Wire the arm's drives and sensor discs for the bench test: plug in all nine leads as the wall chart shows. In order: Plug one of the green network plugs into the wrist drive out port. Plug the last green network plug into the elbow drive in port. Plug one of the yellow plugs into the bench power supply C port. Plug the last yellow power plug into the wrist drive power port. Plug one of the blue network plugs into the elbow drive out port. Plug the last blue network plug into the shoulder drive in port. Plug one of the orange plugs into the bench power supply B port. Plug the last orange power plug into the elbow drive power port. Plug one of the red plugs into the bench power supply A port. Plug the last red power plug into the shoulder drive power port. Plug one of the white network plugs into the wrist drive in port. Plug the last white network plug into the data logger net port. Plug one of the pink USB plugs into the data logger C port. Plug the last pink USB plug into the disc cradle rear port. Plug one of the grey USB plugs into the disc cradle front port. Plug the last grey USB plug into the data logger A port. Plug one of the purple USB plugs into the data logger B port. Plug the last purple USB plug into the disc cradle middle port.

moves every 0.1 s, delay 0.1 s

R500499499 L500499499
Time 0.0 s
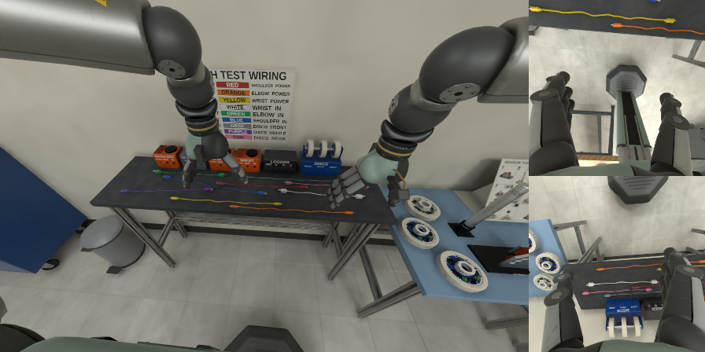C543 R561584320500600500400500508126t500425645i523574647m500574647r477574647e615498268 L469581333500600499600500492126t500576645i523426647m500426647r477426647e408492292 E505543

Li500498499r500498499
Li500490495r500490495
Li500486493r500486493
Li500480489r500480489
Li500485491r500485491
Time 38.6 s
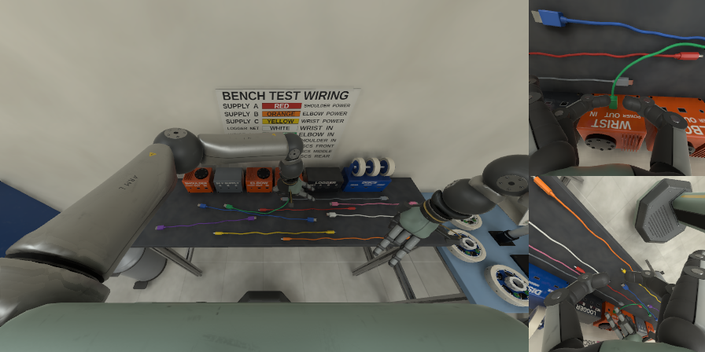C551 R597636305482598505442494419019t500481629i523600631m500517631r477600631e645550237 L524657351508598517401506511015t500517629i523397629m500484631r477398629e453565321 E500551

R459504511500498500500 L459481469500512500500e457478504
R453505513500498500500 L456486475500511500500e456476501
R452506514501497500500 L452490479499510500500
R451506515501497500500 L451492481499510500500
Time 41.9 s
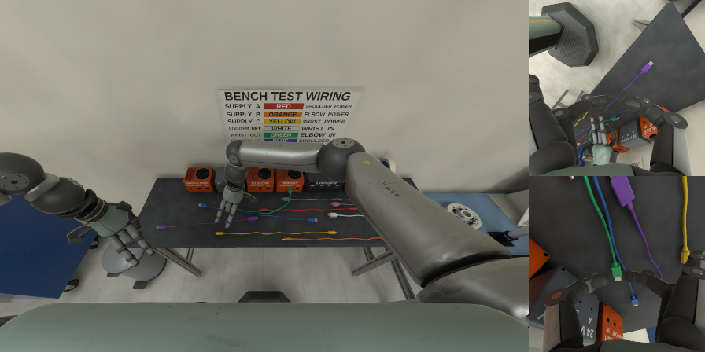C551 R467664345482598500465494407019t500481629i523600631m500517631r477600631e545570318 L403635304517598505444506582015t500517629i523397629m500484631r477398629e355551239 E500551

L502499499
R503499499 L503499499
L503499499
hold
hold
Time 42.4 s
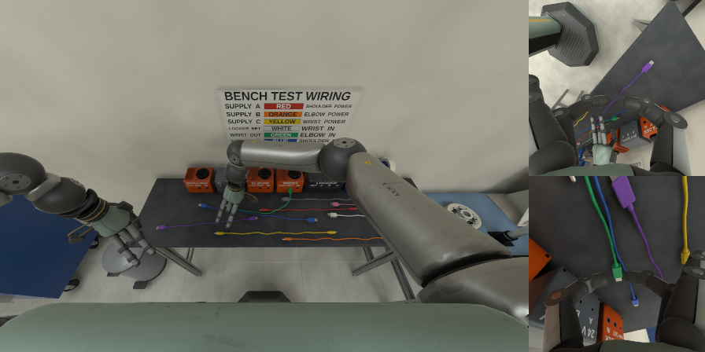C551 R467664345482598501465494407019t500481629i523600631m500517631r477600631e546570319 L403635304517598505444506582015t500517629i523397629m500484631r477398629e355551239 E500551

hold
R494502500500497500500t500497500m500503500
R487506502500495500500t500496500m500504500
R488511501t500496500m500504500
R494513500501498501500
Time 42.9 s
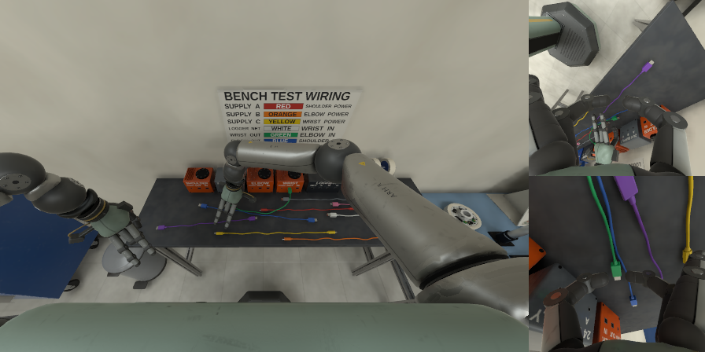C551 R464666346482598500468494405023t500479629i523600631m500519631r477600631e541570318 L403635304517598505444506582015t500517629i523397629m500484631r477398629e355551239 E500551

R499512500
R501510499
R502505498500500500500
R501501499
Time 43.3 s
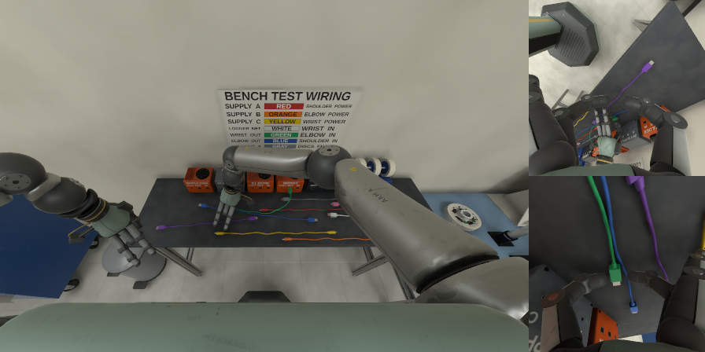C551 R462671346481598500470494405027t500477628i523600631m500522631r477600631e539573316 L403635304517598505444506582015t500517629i523397629m500484631r477398629e355551239 E500551

hold
R501499499
Rt500503501i500502498m500498500r500502498
Rt500506501m500495500
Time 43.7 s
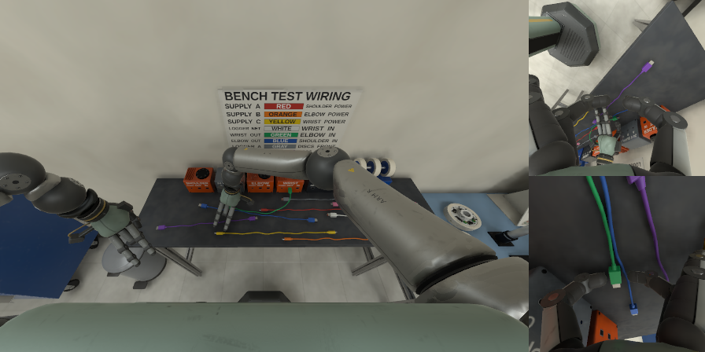C551 R462672346481598500470494405027t500477629i523600631m500522631r477600631e538573316 L403635304517598505444506582015t500517629i523397629m500484631r477398629e355551239 E500551

Rt500506500m500495500
Rm500495500
Rt500503500i500503497m500495500r500503497
Rm500495500
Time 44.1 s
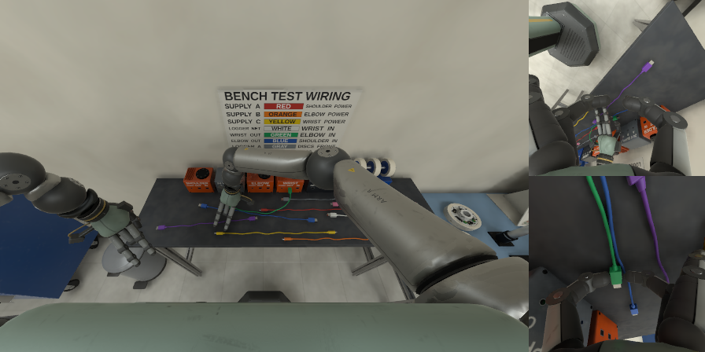C551 R462672346481598500470494405017t500482629i523599632m500517631r477599632e538573316 L403635304517598505444506582015t500517629i523397629m500484631r477398629e355551239 E500551

Rt500503500m500495500
Rt500499499m500499499
Rt500502497i500502498m500494496r500502498
Rt500506496i500499501m500489493r500499501
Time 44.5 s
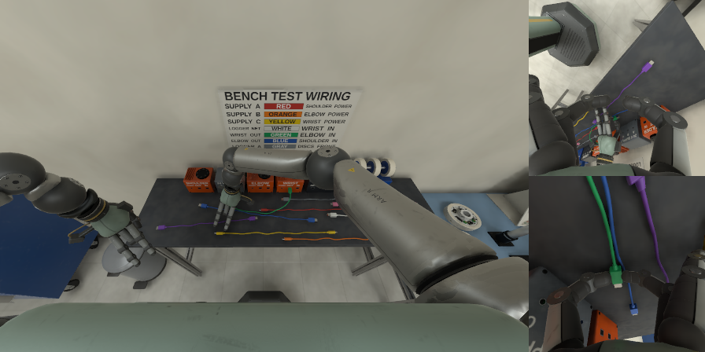C551 R462672346481598500470494405013t500483629i523599632m500514631r477599632e538573316 L403635304517598505444506582015t500517629i523397629m500484631r477398629e355551239 E500551

Rt500509495i500496503m500486492r500496503
Ri500495504m500488494r500495504
Rt500509495i500494504m500487493r500494504
Ri500494504r500494504
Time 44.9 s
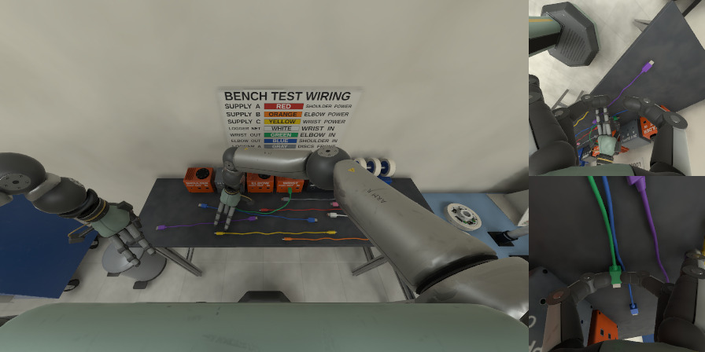C551 R462672346481598500470494405010t500484628i523595636m500512629r477595636e538573316 L403635304517598505444506582015t500517629i523397629m500484631r477398629e355551239 E500551

Rt500510495m500486493
Ri500494504r500494504
Ri500494504r500494504
R501495499
R501488499500501500500
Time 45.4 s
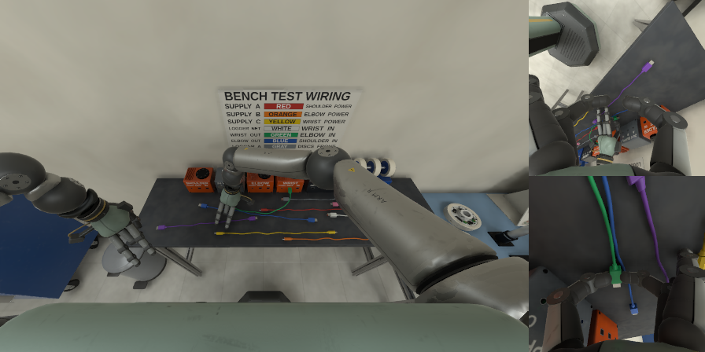C551 R462672346481598500470494405010t500484629i523588641m500512630r477587641e538573316 L403635304517598505444506582015t500517629i523397629m500484631r477398629e355551239 E500551

R504484501500505500500i500499500
R508485503500511500500
R511490505500516500500i500499500r500501499
R513495506500518500500i500497501
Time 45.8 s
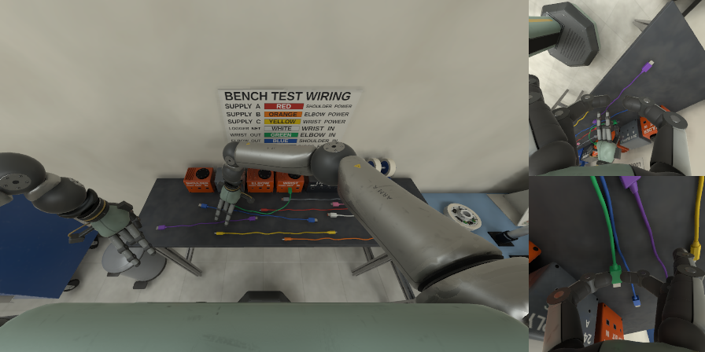C551 R464666347482598501462494408010t500484629i523584642m500512631r477584643e541571317 L403635304517598505444506582015t500517629i523397629m500484631r477398629e355551239 E500551

R513499506500519500500i500496502r500500499
R513500507500519500500i500496502r500498501
R511504505501516500500i500496502r500496502
R509511504501512500500r500495502
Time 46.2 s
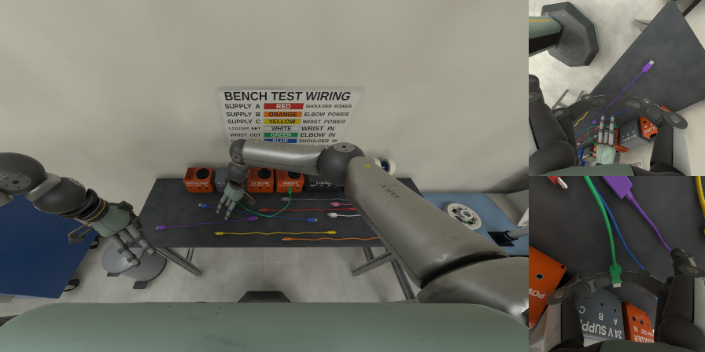C551 R469666350483598506438494422010t500484629i523581644m500512631r477584642e546573318 L403635304517598505444506582015t500517629i523397629m500484631r477398629e355551239 E500551

R505514501500507500500
R503513500
R501508499r500498501
hold
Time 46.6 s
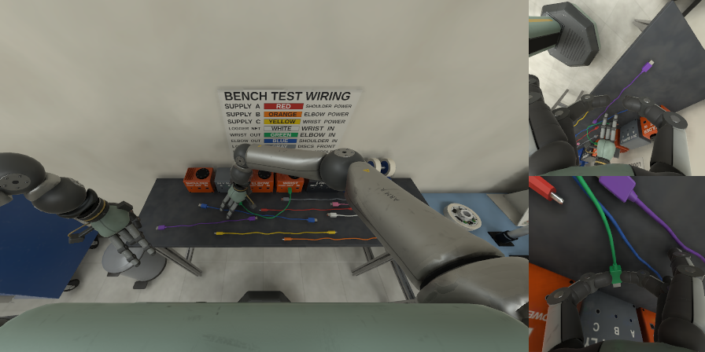C551 R471671352484598508429494430010t500484629i523579645m500512631r477579645e547576317 L403635304517598505444506582015t500517629i523397629m500484631r477398629e355551239 E500551

hold
hold
Rt500505497i500499501m500492496
Rt500499500i500499500m500499500
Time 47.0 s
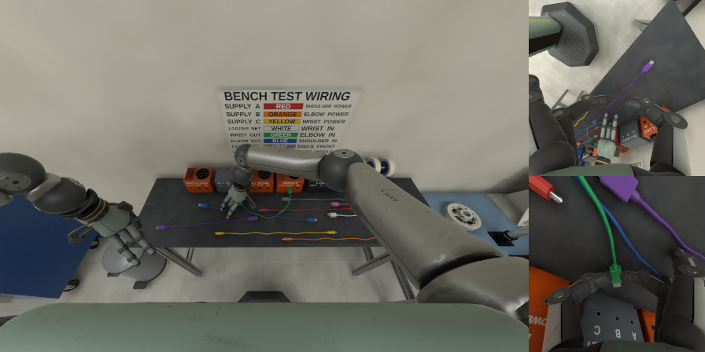C551 R471671352483598507429493430010t500484629i523580644m500512631r477577645e547577317 L403635304517598505444506582015t500517629i523397629m500484631r477398629e355551239 E500551

Ri500499500m500501500r500501500
hold
Rt500499500i500500501m500502500
Rt500498500i500499501m500502500
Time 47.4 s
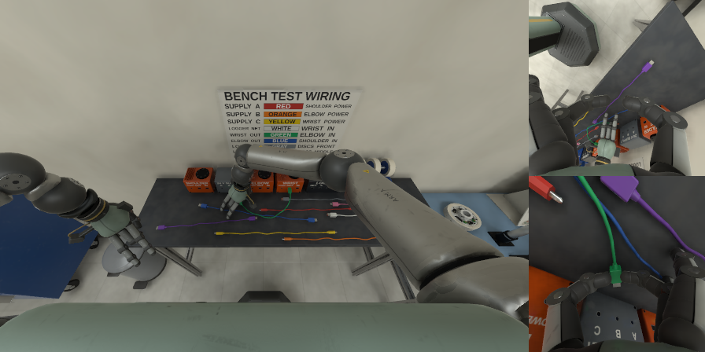C551 R471671352483598507429493430011t500484629i523581643m500512631r477578645e547577317 L403635304517598505444506582015t500517629i523397629m500484631r477398629e355551239 E500551

Rt500494500i500501500m500506500r500501499
Rt500494500i500509494m500507500r500512493
Rt500496500i500512493r500514492
Ri500515491r500516490
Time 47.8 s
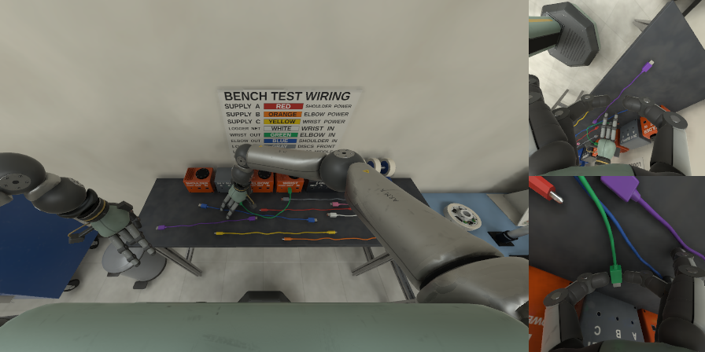C551 R471672352483598507429493430020t500480629i523583643m500517631r477581644e547577317 L403635304517598505444506582015t500517629i523397629m500484631r477398629e355551239 E500551

Ri500518486r500513491
Ri500511491r500510492
R501500499500500501500i500505495r500507494
R501501499498500502500
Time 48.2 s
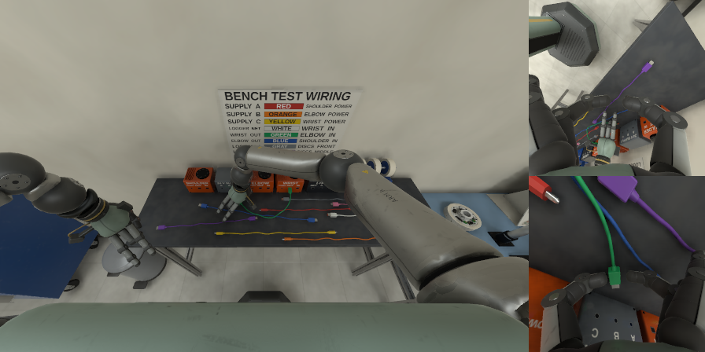C551 R471672352484598508429494430025t500478629i523602630m500520631r477598633e547577317 L403635304517598505444506582015t500517629i523397629m500484631r477398629e355551239 E500551

R502502497497501503500
R505501494r500501499
R508500492499501502500
R509500492
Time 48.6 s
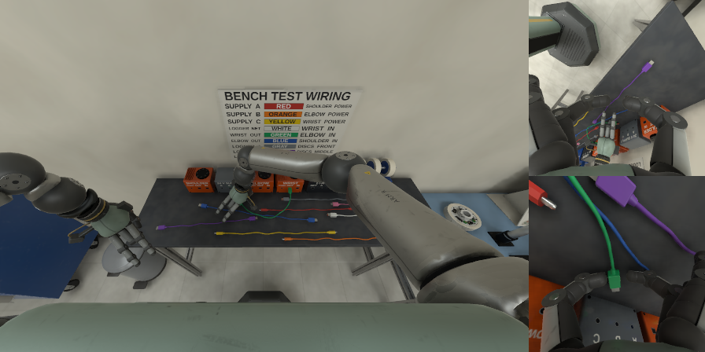C551 R472673351481598505429490431025t500478629i523602629m500520631r477602629e549578317 L403635304517598505444506582015t500517629i523397629m500484631r477398629e355551239 E500551

R507501494500501500500
hold
hold
hold
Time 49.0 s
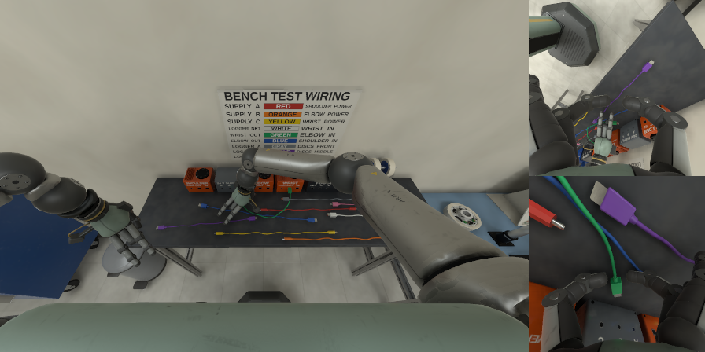C551 R474673349480598505428489432025t500478628i523602629m500520631r477602629e553579317 L403635304517598505444506582015t500517629i523397629m500484631r477398629e355551239 E500551

hold
Rt500503501m500496500
Rt500504501m500495500
Rm500495500
Rt500503501
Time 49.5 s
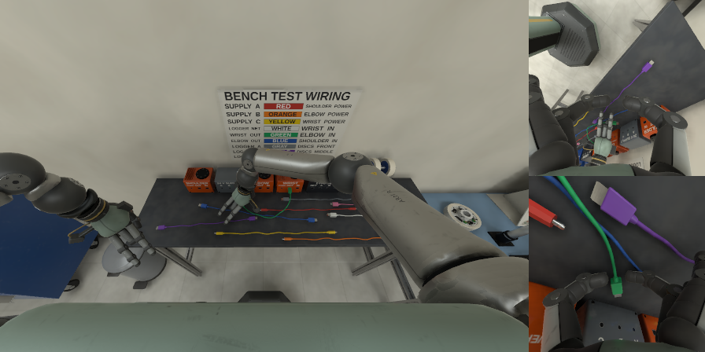C551 R474673349480598505428489432020t500480628i523602629m500518631r477602629e553579317 L403635304517598505444506582015t500517629i523397629m500484631r477398629e355551239 E500551

Rt500499500m500498499
Rt500502499i500499502m500493497r500498502
Rt500506497i500497503m500488494r500496504
Rt500509496i500494505m500486492r500494505
Rt500501501i500501499m500505502r500502499
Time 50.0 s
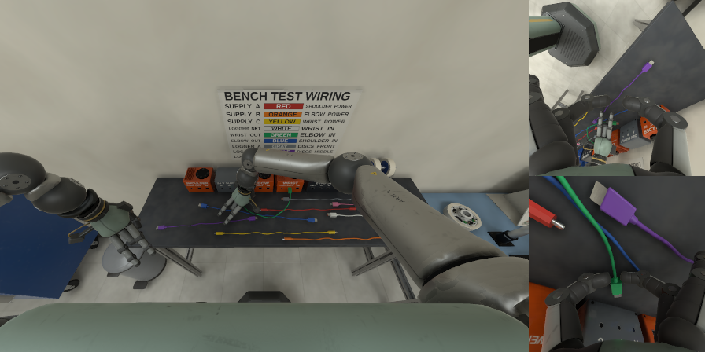C551 R474674349480598505428489432009t500483628i523602630m500510628r477601630e553579317 L403635304517598505444506582015t500517629i523397629m500484631r477398629e355551239 E500551

Rt500498502m500509505
Rt500497503i500504497m500511506
Rm500505502
Rm500501500
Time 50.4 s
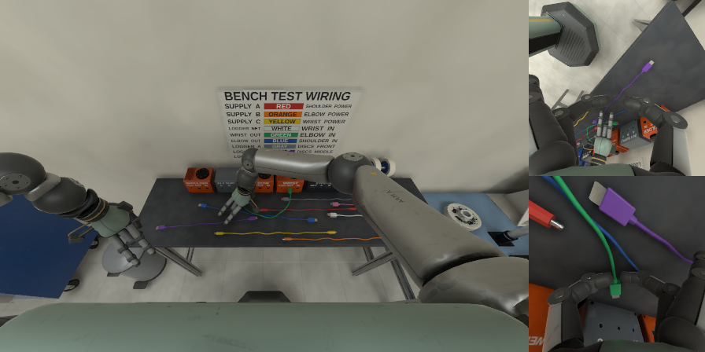C551 R474673349480598505428489432011t500485628i523603629m500514630r477602630e553579317 L403635304517598505444506582015t500517629i523397629m500484631r477398629e355551239 E500551

Rt500498501
Rt500502501m500498500
Rt500505501m500495500
R500499500m500495500
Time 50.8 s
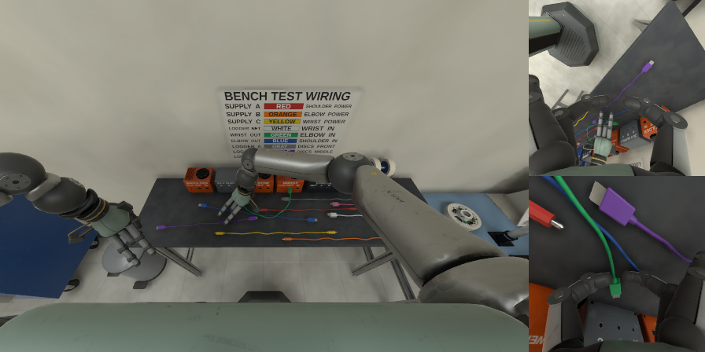C551 R474673349480598505428489432012t500485628i523603629m500515631r477602629e553579317 L403635304517598505444506582015t500517629i523397629m500484631r477398629e355551239 E500551

Rt500504500m500495500
Rt500504500m500495500
Rm500495500
Rt500501500m500497500
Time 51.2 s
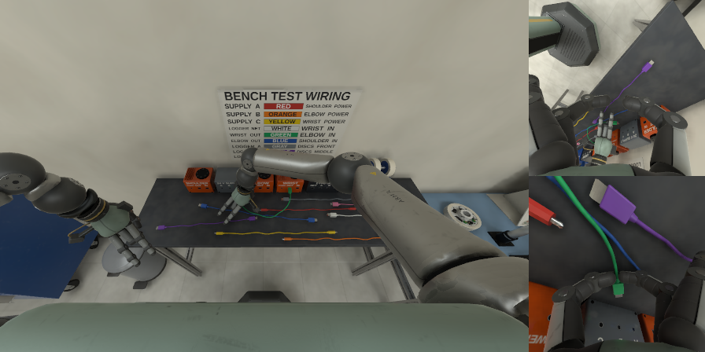C551 R474673349480598505428489432002t500490629i523603629m500509631r477602629e553579317 L403635304517598505444506582015t500517629i523397629m500484631r477398629e355551239 E500551

Rt500503497i500499501m500494496r500499501
R501500499i500497503m500493496r500496503
Ri500495504r500495505
Rt500503498i500494505m500494497r500494505
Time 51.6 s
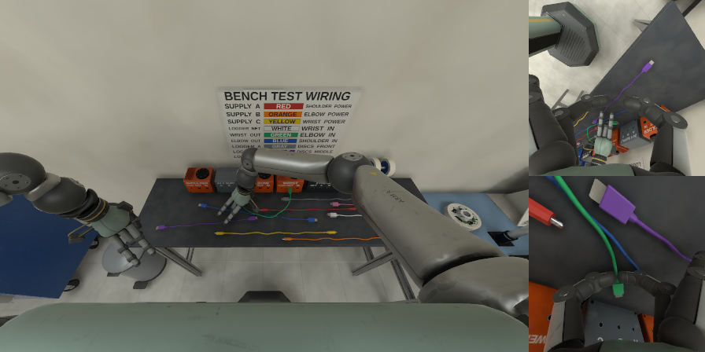C551 R474673349480598505428489432000t500490629i523602630m500508631r477601630e553579317 L403635304517598505444506582015t500517629i523397629m500484631r477398629e355551239 E500551

Ri500495504r500494505
Ri500494505r500494505
R501498499
R501492499501500499500
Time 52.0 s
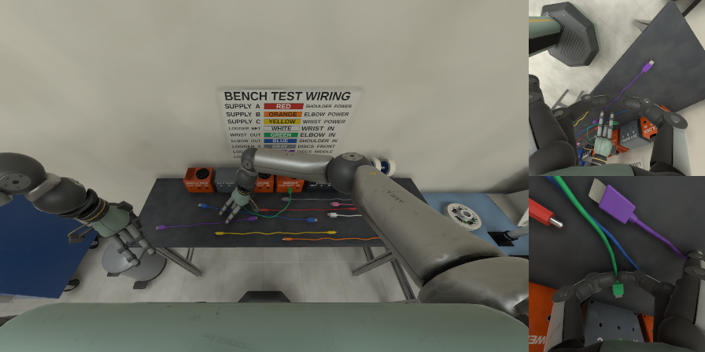C551 R474673349480598505428489432000t500490629i523596635m500507631r477594636e553579317 L403635304517598505444506582015t500517629i523397629m500484631r477398629e355551239 E500551

R502483498502501498500i500499500r500501499
R505472494503505498500i500501499r500501499
R510465490503510498500
R516467488501514499500e516483506
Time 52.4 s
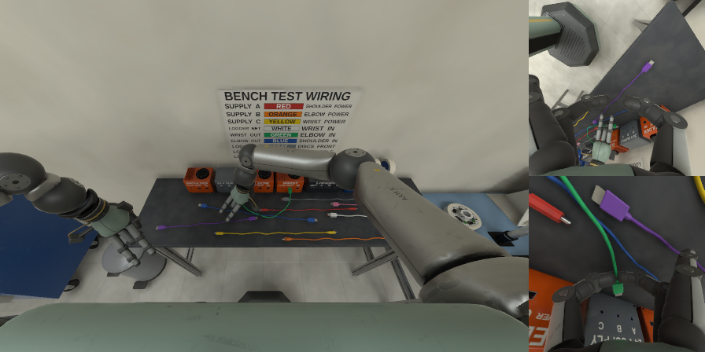C551 R475667348483598508426492434000t500490629i523591639m500507631r477592638e554576318 L403635304517598505444506582015t500517629i523397629m500484631r477398629e355551239 E500551

R520474490500516500500r500504497e516477507
R523485493500517500500i500504497e516480505
R524493496500518500500i500505496r500505496e514485503
R524498497499518500500i500506496r500505496e513492501
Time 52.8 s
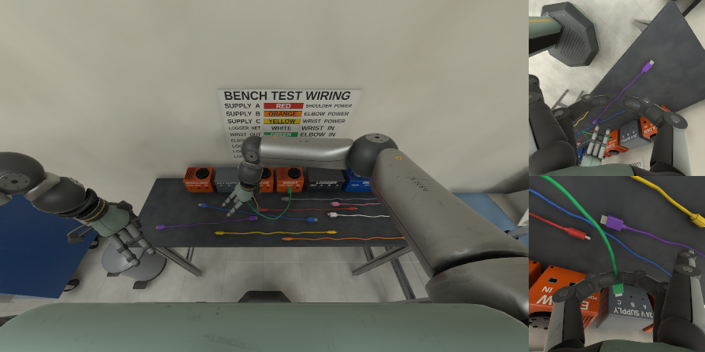C551 R482656344486598513412494452000t500490629i523591639m500507631r477591639e563567320 L403634304517598505444506582015t500517629i523397629m500484631r477398629e355551239 E500551

R525501498499518500500r500505496e513495500
R528505500500518500500i500505496e515497499
R529509501500517500500e517501498
R527514502500516501500i500501499e518507496
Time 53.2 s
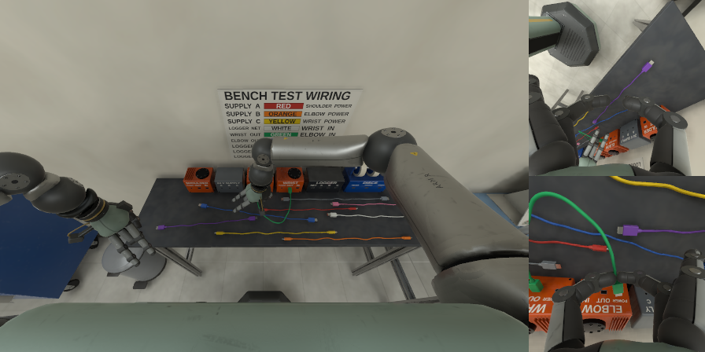C551 R493657344491598516402494479000t500490629i523595635m500507631r477593638e570565320 L403635304517598505444506582015t500517629i523397629m500484631r477398629e355551239 E500551

R525516505500514502500i500498501
R517514507500509503500i500496503r500502498
R509511506500505503500i500495504r500502499
R503506505500502502500i500494504
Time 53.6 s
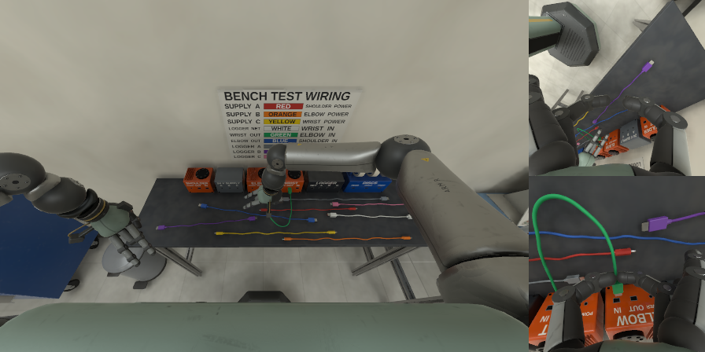C551 R503663347491598517400491498000t500490629i523594636m500507631r477593637e578568318 L403635304517598505444506582015t500517629i523397629m500484631r477398629e355551239 E500551

R502503502i500497502r500502498
hold
Ri500499500r500499501
Rr500496503
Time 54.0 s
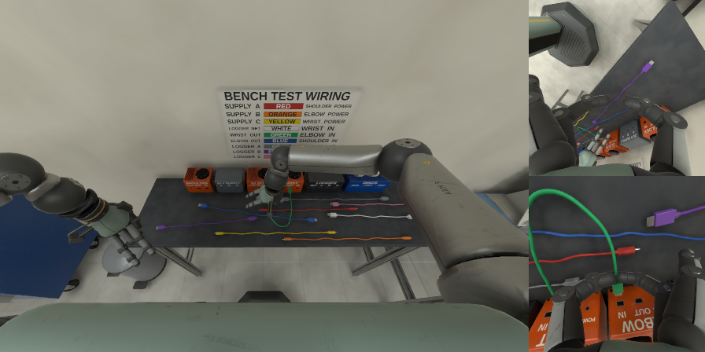C551 R504665348490598517401490500000t500490629i523590639m500507631r477593637e579570318 L403635304517598505444506582015t500517629i523397629m500484631r477398629e355551239 E500551

Ri500498501
Ri500498501r500499500
Rr500501499
R501499500r500499500
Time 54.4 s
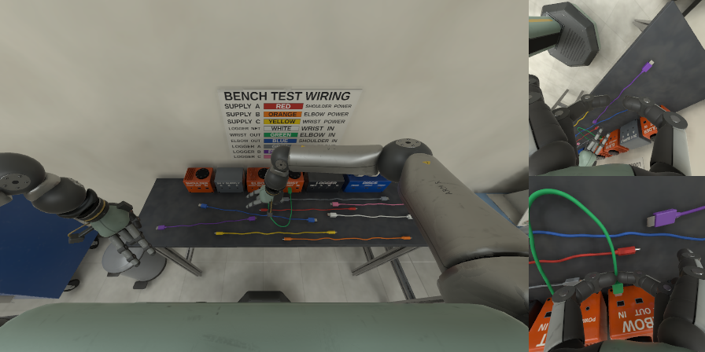C551 R504665348490598517401490500000t500490629i523588640m500507631r477590639e579570318 L403635304517598505444506582015t500517629i523397629m500484631r477398629e355551239 E500551

R501499504502500502500r500497502
R500499509503500503500r500496502
R501499512503499503500
R501499513503499502500
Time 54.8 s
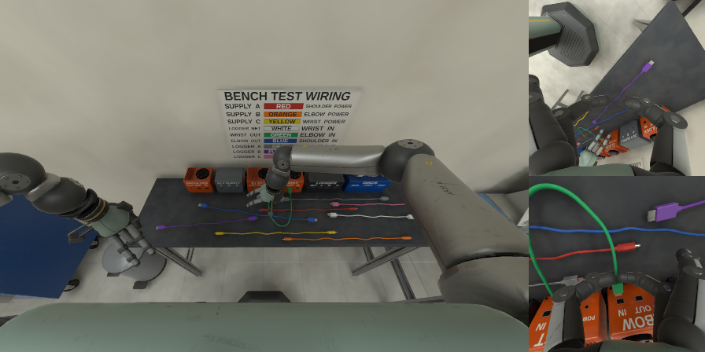C551 R504665350488597519401487500000t500490629i523587640m500507631r477588640e580570317 L403635304517598505444506582015t500517629i523397629m500484631r477398629e355551239 E500551

R501499511
R500499508
R500498507
R501498506
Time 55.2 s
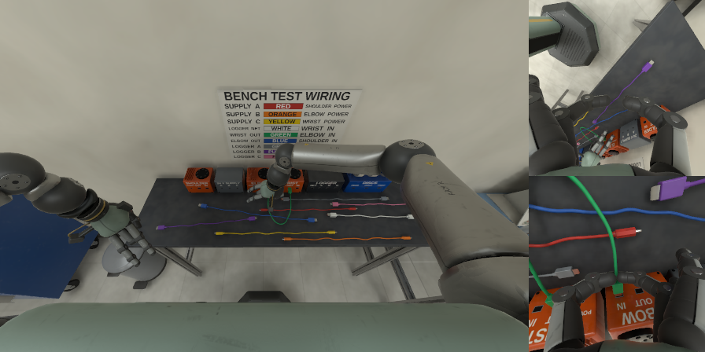C551 R503665355486597521401486499000t500490629i523587640m500507631r477587640e580570317 L403635304517598505444506582015t500517629i523397629m500484631r477398629e355551239 E500551

hold
Ri500501500r500501500
Ri500502499r500502499
Ri500503498r500503498
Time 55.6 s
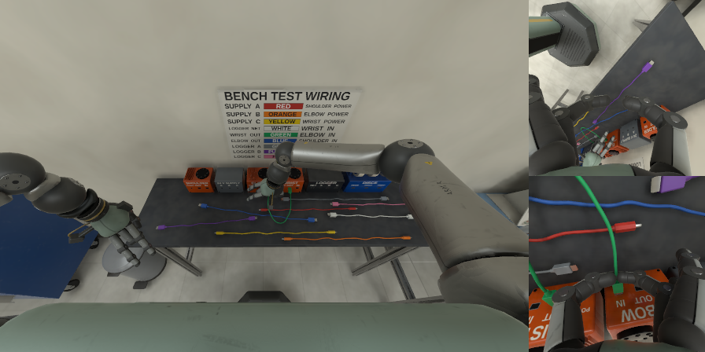C551 R503665357486597522401486499000t500490629i523587640m500508631r477587640e580570318 L403635305517598505444506582015t500517629i523397629m500484631r477398629e355551239 E500551

R501499501i500503498r500503498
R501500505503500500500i500504498r500504498
R501500508504500500500i500503498r500503498
R502498510498498500500
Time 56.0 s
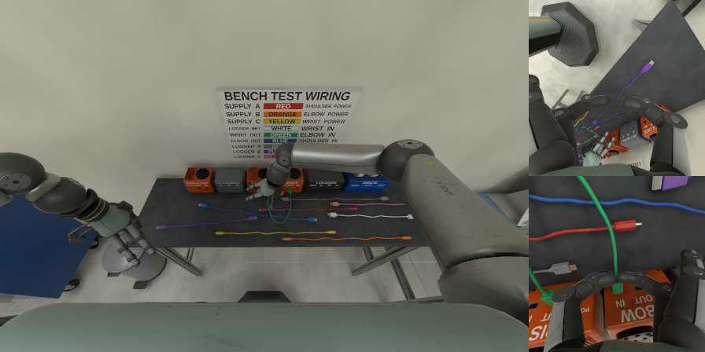C551 R503665358486596523401486498000t500490629i523592638m500508631r477592638e580570318 L403635305517598505444506582015t500517629i523397629m500484631r477398629e355551239 E500551

R503495510492497500500
R500495509495502501500t500505498m500493496r500499500
R498499506501508501500t500505497i500498501m500492495r500498501
R500499505504505500500
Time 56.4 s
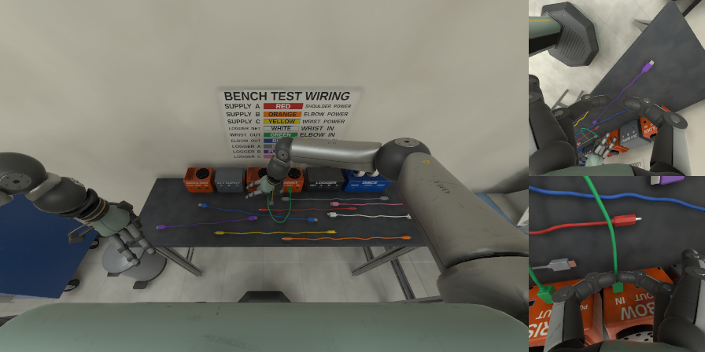C551 R503665360485597517401485499000t500490629i523592637m500508631r477591637e578569318 L403635305517598505444506582015t500517629i523397629m500484631r477398629e355551240 E500551

R502498504504498500500t500506496i500496502m500490494r500497502
hold
Rt500507496i500496503m500489493r500496503
Rt500508496m500488493r500496503
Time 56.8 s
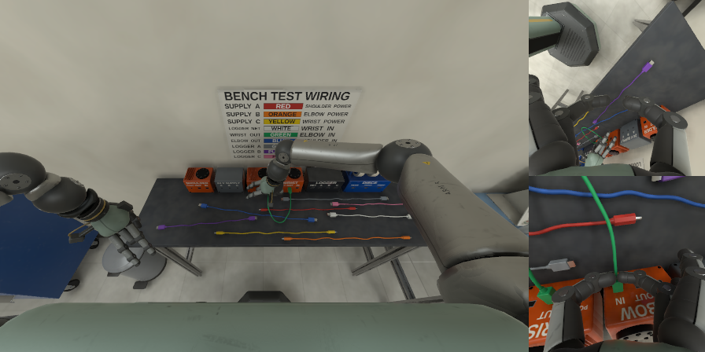C551 R503665360486597521401486499000t500490629i523588639m500508631r477589639e579570318 L403635305517598505444506582015t500517629i523397629m500484631r477398629e355551240 E500551

Rt500508495i500496502m500487492r500495503
Rt500509495i500496502r500495502
R501499503i500496502m500486491r500496502
R501499501501500500500t500510494i500496502m500485490r500497502
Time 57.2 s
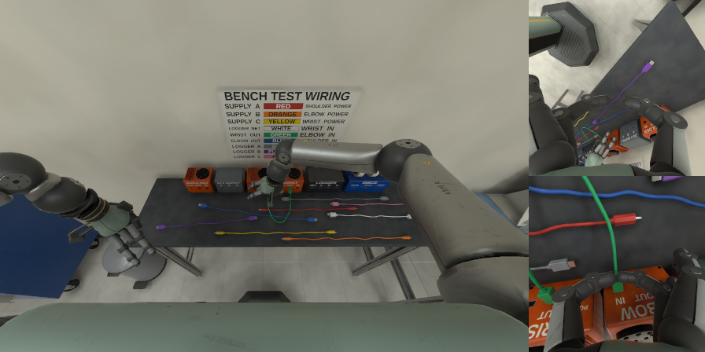C551 R503665360486597521401486499000t500490629i523584642m500508631r477583642e579570318 L403635305517598505444506582015t500517629i523397629m500484631r477398629e355551240 E500551

R501499499i500496502r500497502
R501499497
Ri500497501r500497501
Rt500508495i500497501m500487492
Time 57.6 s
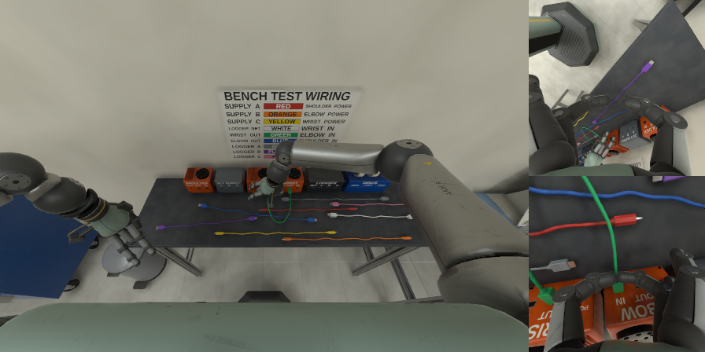C551 R503665359486597522401486499000t500491629i523580644m500508631r477580644e579570317 L403635304517598505444506582015t500517629i523397629m500484631r477398629e355551239 E500551

Rt500505497m500491495r500497501
Rt500504498i500499501m500492496
Rm500493496r500499500
Rt500501498i500506497m500496497r500507497
Rt500496499i500514492m500503498r500514493
Rt500493500i500519489m500507500r500519489
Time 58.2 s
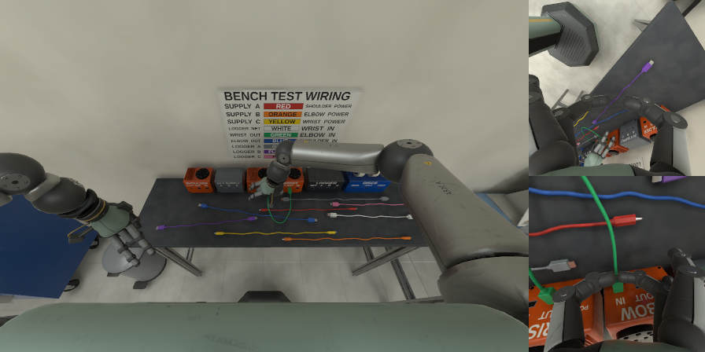C551 R503665359486597522401486499000t500490629i523580644m500508631r477581644e579570317 L403635304517598505444506582015t500517629i523397629m500484631r477398629e355551239 E500551

Rt500493500i500517489m500508500
Ri500513490r500512491
Rm500503500r500509493
Rr500506495
